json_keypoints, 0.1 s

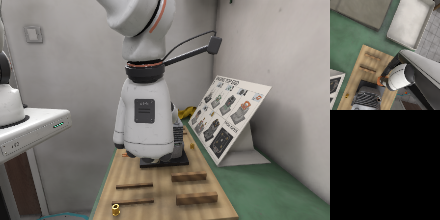R 617 -40 942, -3 73 -68, 2 -68 -73, 0, tips 22 55 176, 25 72 177, 9 64 89, -14 61 79, -31 60 72. Base. Camera 686 -410 1144, -18 94 -28, 98 18 -1
{"arm": {"points": [620.2, -127.9, 1023.9, 616.6, -33.4, 949.4, 617.1, -47.0, 934.8], "thumb": [22.0, 55.4, 175.7], "index": [24.8, 72.4, 177.4], "middle": [9.3, 63.9, 88.8], "ring": [-14.4, 60.7, 79.1], "little": [-31.2, 59.6, 72.3]}, "base": [0.0, 0.0, 0.000]}

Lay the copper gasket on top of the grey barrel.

{"arm": {"points": [620.4, -127.4, 1026.0, 616.7, -32.9, 951.5, 617.2, -46.5, 936.9], "thumb": [25.4, 72.4, 169.7], "index": [26.4, 60.4, 172.8], "middle": [9.3, 63.9, 89.5], "ring": [-14.9, 60.6, 79.1], "little": [-30.6, 59.5, 72.4]}}
